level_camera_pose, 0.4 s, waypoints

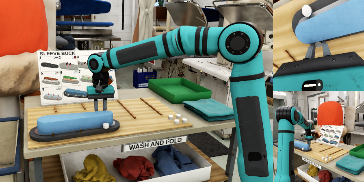R -141 429 1076, 0 100 0, -96 0 -29, 23. Base. Camera 490, 1 29 96, 100 -4 0
R465607519500600500404500471023 B500500500

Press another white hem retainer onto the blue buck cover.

R465611519500600500404500471015
